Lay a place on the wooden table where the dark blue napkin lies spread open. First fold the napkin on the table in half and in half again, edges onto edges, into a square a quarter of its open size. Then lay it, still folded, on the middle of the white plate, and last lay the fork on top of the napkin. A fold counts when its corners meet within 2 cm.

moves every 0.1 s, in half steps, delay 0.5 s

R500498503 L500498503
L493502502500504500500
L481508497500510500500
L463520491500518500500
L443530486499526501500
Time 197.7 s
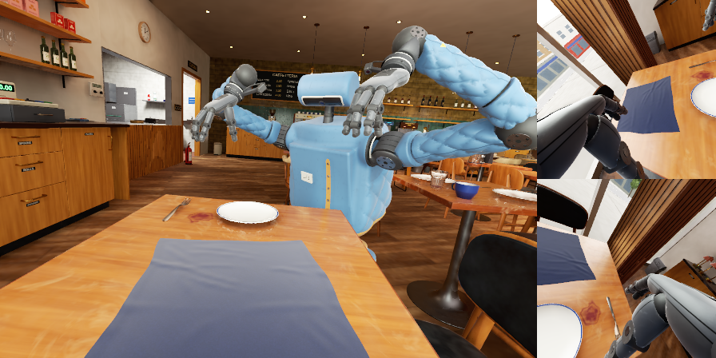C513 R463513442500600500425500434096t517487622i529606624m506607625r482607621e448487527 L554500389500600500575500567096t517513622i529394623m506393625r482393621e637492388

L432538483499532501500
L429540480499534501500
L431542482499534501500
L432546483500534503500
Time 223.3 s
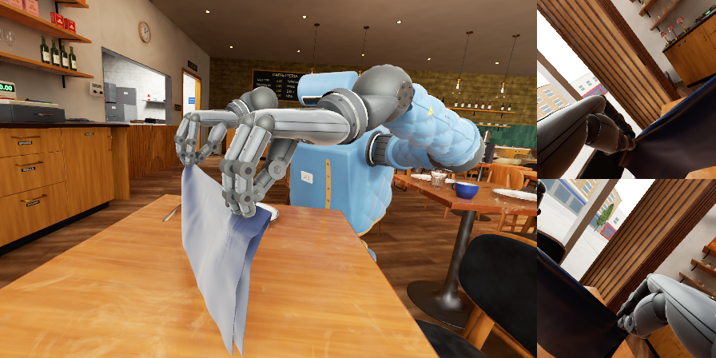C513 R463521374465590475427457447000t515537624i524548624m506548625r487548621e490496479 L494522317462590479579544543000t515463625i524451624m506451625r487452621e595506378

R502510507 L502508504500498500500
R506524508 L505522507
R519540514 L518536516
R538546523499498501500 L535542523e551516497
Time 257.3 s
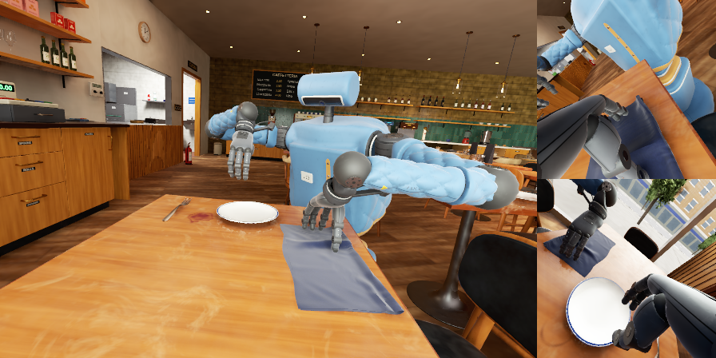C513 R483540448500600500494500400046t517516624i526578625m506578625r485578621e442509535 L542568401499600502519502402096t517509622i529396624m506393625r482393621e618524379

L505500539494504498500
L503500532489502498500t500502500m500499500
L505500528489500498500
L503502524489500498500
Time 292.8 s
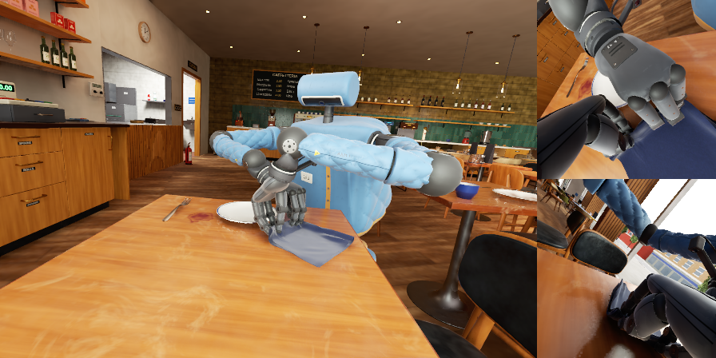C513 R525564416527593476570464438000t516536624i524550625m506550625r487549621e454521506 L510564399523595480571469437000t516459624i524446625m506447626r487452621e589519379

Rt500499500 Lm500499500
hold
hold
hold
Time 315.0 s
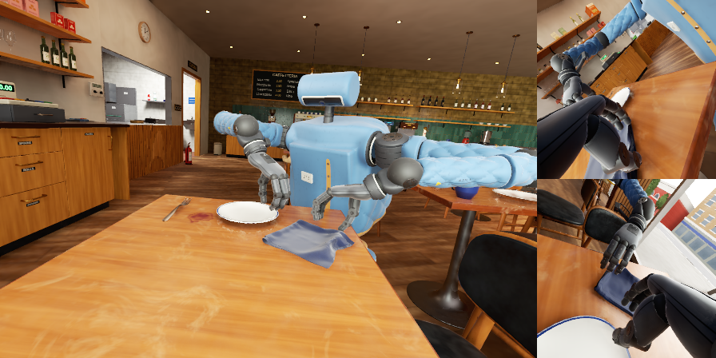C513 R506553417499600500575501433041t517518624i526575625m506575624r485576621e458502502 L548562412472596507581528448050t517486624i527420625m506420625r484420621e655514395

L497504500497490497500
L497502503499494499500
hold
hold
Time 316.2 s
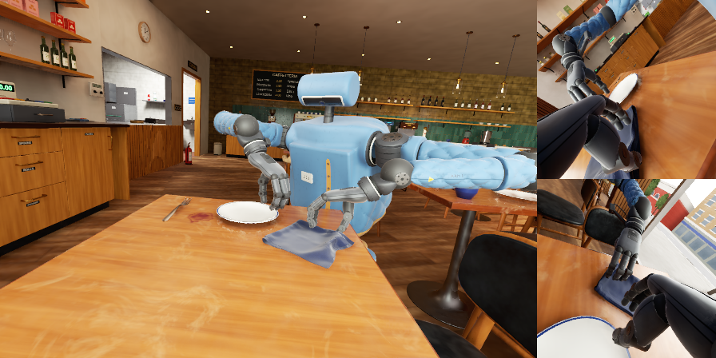C513 R507553417499600500575501433041t517518624i526575625m506575624r485576621e458502502 L544565408476597497590521462050t517486624i527420625m506420625r484420621e653515394

hold
L501498501
hold
hold
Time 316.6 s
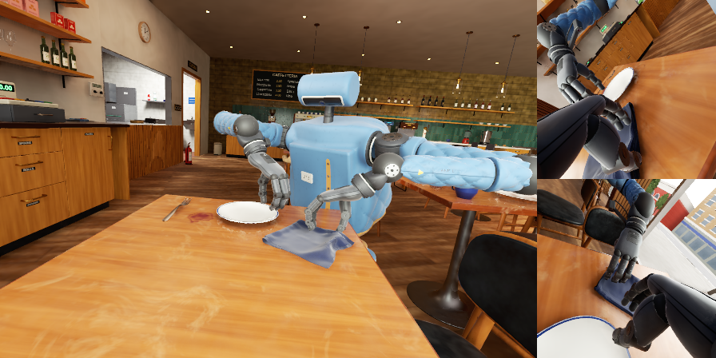C513 R506553417499600500575501433041t517518624i526575625m506575624r485576621e458502502 L543566408486599492592510462050t517486624i527420625m506420625r484420621e648518390

hold
Lt500500501
L500500503t500500501
Lt501500500
hold
Lt500500499
hold
Lt500503500i500497500m500497500r500497500
L498500506499502499500t501510500i501492500m500492500r499491500
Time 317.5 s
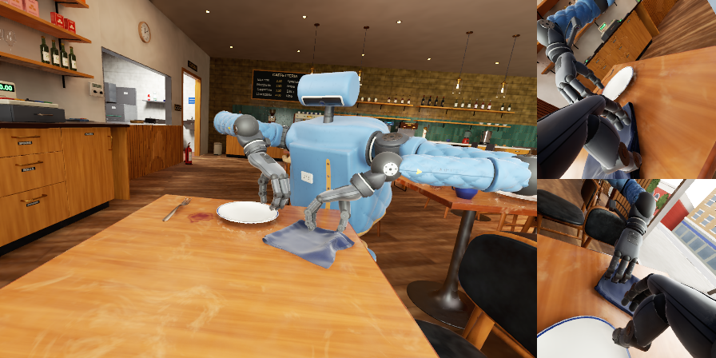C513 R507553417499600500575501433041t517518624i526575625m506575624r485576621e458502502 L544566408486599492592510462050t516487624i527420625m506420625r484420621e648518390

L496500507499504499500t501514500i501490500m500490500r499489500
L495500506499506499500t501515500
L495500506499506499500t501512499
L495500506500504500500t501508499
L496498507500504500500
L496498507500504500500t500502500
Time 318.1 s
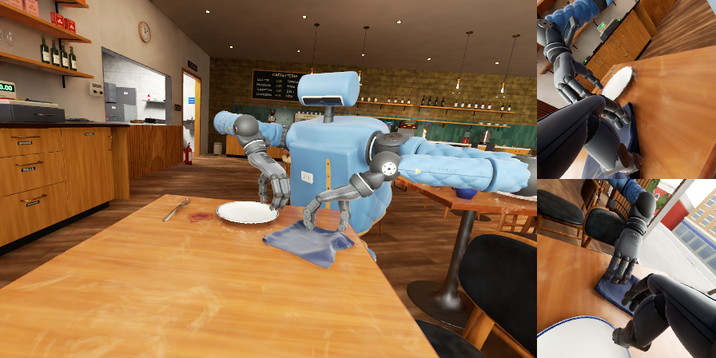C513 R506553417499600500575501433041t517518624i526575625m506575624r485576621e458502502 L543566409487599492592509461059t516490623i527415625m506415625r484415621e647518390

L495498506500504500500t500499501r500502500
Lt500491501i500503500m500502500r501506500
Lt500485501i500505500m500503499
Lt500480501i499508500m500505500
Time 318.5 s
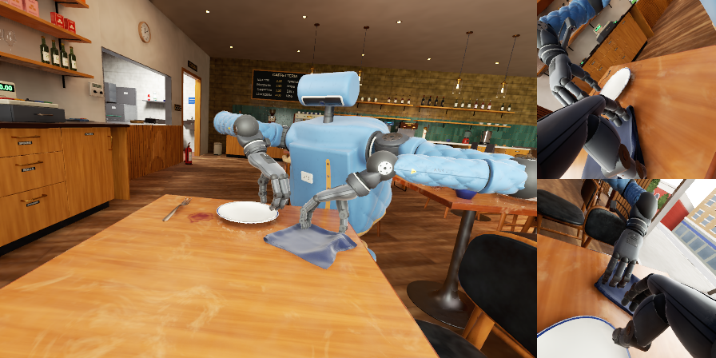C513 R506553417499600500575501433041t517518624i526575625m506575624r485576621e458502502 L542566409487599492590508458076t517503623i528410625m506409625r483409621e645519388

Lt501483500i499507500m500505500r500503500
Lt501490500m500504500r500505500
Li500504500m500505500r501507500
Li500504500m500505500r501508500
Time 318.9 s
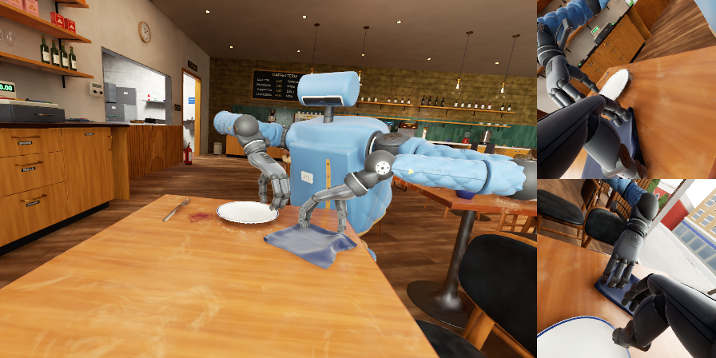C513 R507553417499600500575501433041t517518624i526575625m506575624r485576621e458502502 L541566410488599492589507456074t517501623i527411625m506410625r484413621e643520388

Lt500499500i500503500
R501498501 L502496504503504503500t500500499i500500499m500501500r500501500
R503498500 L503494503507506507500t500502500i500497500m500499500r500496500
R505502497 L506492502512512513500t500504500i500495500m500497500r499493500
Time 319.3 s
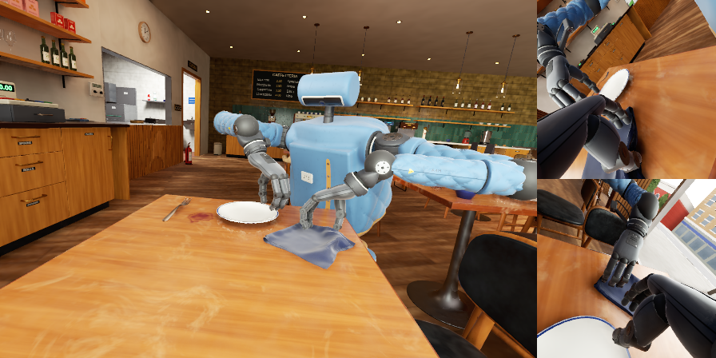C513 R507553417499600500575501433041t517518624i526575625m506575624r485576621e458502502 L541566410488599492589507456052t517486624i527419625m506416624r484418621e643520388

R510504495 L507490501516518515500
R515508492500502500500 L507490501515524510500
R519510490 L507490501512530508500
R519510490499502499500 L507492504510532506500
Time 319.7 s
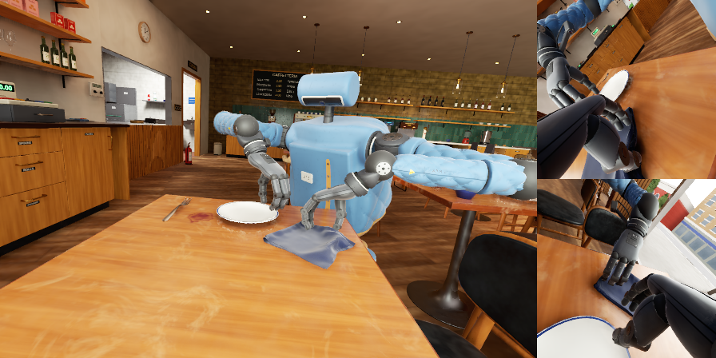C513 R507553417499600500575501433041t517518624i526575625m506575624r485576621e458502502 L541566410487599494588509454048t517485623i526422624m506420624r485423621e643520388

R519510490499504499500 L507494504510532504500
R521514489 L507496504509534502500
R519518490 L507496504507534501500e465512482
R519520490 L507498504506534500500
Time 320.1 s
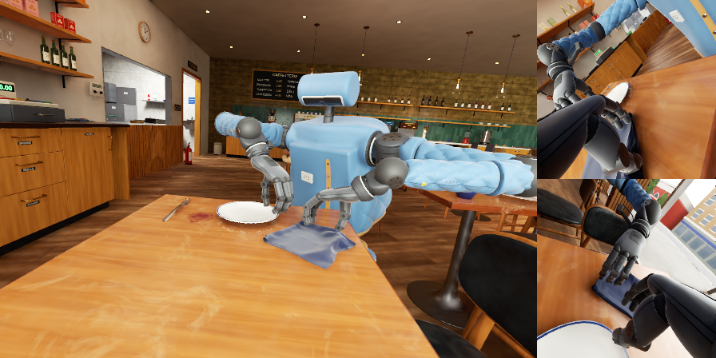C513 R510555414499600500574501433041t517518624i526575625m506575624r485576621e460503499 L543564410478597509577523441055t517489624i527417625m506417624r484417621e647519390

R516518491 L507498504504532498500
R514514494 L506500502503524497500
R510510498 L503500503501516499500
hold
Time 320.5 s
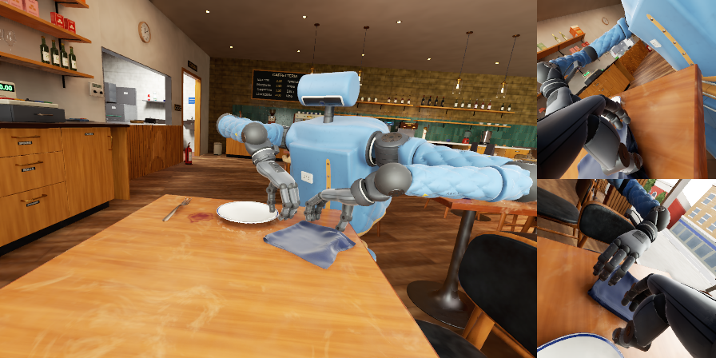C513 R513558412500600500573500431041t517518624i526575625m506575624r485576621e462504496 L544564411479596520562529427055t517489624i527417625m506417624r484417621e643521388

hold
Lt500501500
hold
R500498503
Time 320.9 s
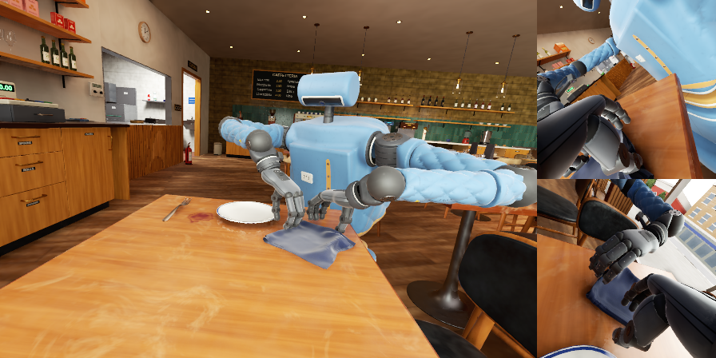C513 R517562409500600500573500432041t517518624i526575625m506575624r485576621e465507493 L546564412484595527546531417055t517489624i527417625m506417624r484417621e637523385

R500502503 L500500503
R500508503 L500502503
R500512503 L499504504
R500514503
R500514503 Lt500501500
R500514503
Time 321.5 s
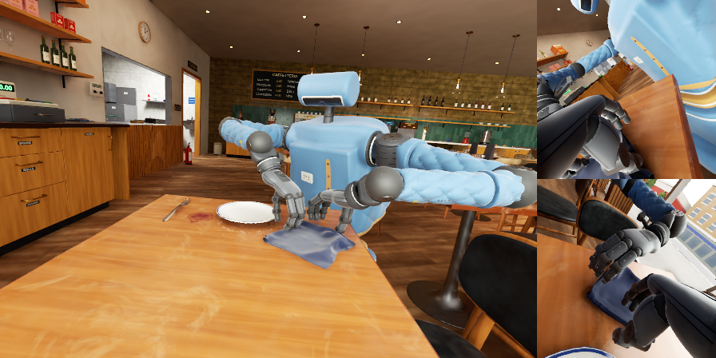C513 R517563409500600500573500432041t517518624i526575625m506575624r485576621e465507493 L546564412485595527544531416055t517489624i527417625m506417624r484417621e636524384

R500510503
R500510503501500499500i500501500
R499508504 L500504503
R499506504501500501500t500501500
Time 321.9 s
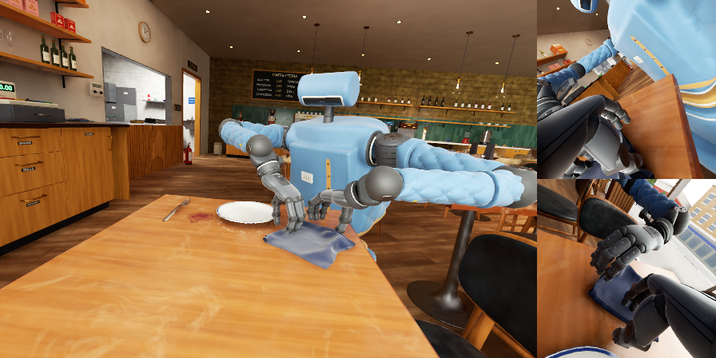C513 R517566409500600500573500432041t517518624i526575625m506575624r485576621e465509493 L546564412485595527544531416056t517489624i527417625m506417624r484417621e636524384

Ri500502500m500501501 Lt499501500
hold
hold
Rt500505500i500496500m500496500r500495500
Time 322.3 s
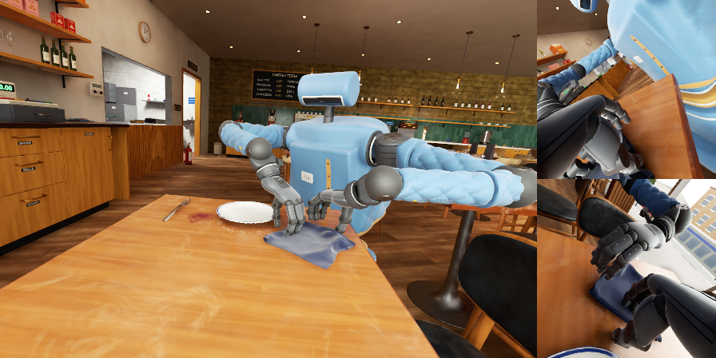C513 R517567409501600499573499431040t517518624i526574625m506575624r485576621e465511493 L546564412485595527544530416056t517490623i527417625m506417624r484417621e636524384

hold
R499504504t500506500m500495500r500495500
Rt500505499i500496500m500496500r500495500
Rt500505499i500496500m500496500r500495500
Rt500505500i500496500m500496500r500495500
Ri500496500m500496500r500495500
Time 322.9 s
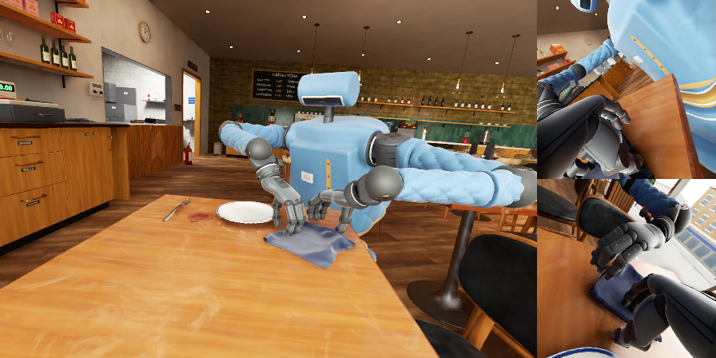C513 R517567409501600499573499431037t517519624i526573624m506573624r485573621e465511493 L546564412485595527544530416056t517490623i527417625m506417624r484417621e636524384

Rt500503500i500496500m500496500r500495500
Rt500504500i500496500m500496500r500495500
Rt500504500i500496500m500496500r500494500 L500504503
Rt500504500i500496500m500496500r500494500
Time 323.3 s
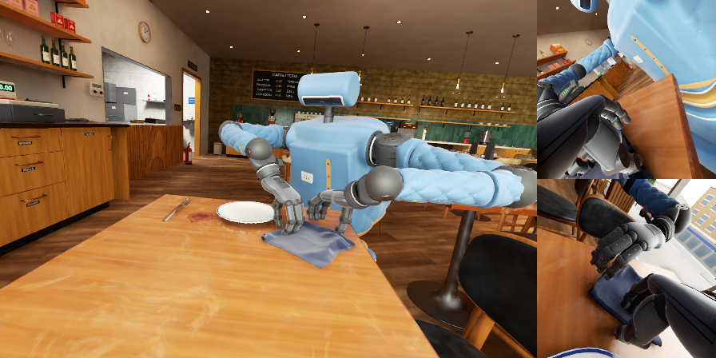C513 R517567409501600500573499431027t517525623i526569624m506568624r486567621e465511493 L546564412485595527545530416056t517489623i527417625m506417624r484417621e636524384

Rt500504500i500496500m500496500r501494500
Rt500505500i500496500m500496500r501494500
Rt500505500i500496500m500496500r501494500
Rt500505500i500495500m500496500r501494500
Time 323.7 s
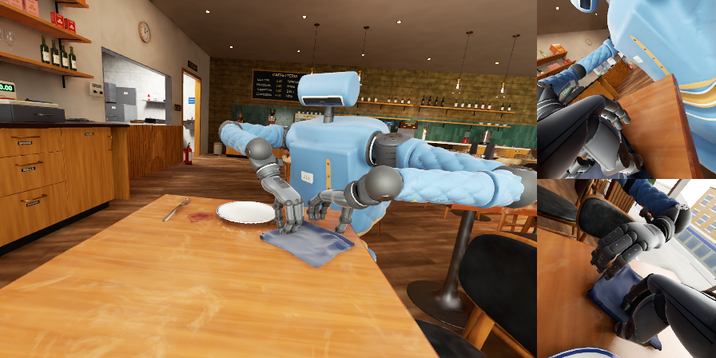C513 R517567409501600500573499431019t517529623i525565624m506563624r486561621e465511493 L546564412485595527544530416056t517489623i527417625m506417624r484417621e636524384

Rt500505500i500495500m500496500r500495499 Lt500501501
Rt500505500i499495500m500496500
Rt500505500i499494500m500496501
Rt500506499i499494499m500496500
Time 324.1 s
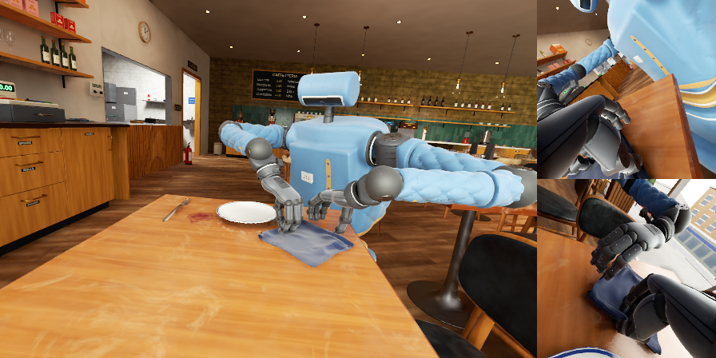C513 R517567409501600499573499431011t517533624i525561625m506559624r487554621e465511493 L546564412485595527544530416056t517489623i527417625m506417624r484417621e636524384

Rt500507499i500499499m500495500
Rt500506499i500498499
Rt501513495i499492497m500496498 Lt499502500
Rt503523490i499485495m500494496
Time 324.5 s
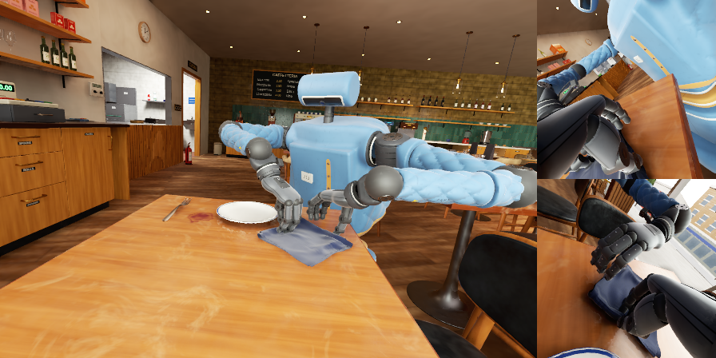C513 R517567409501600499573499431001t517538624i524557625m506554624r487548621e465511493 L546564412485595527544530416055t517489624i527417625m506417624r484417621e636524384

Rt504531486i498481493m500491495
Lt499503499
hold
hold
hold
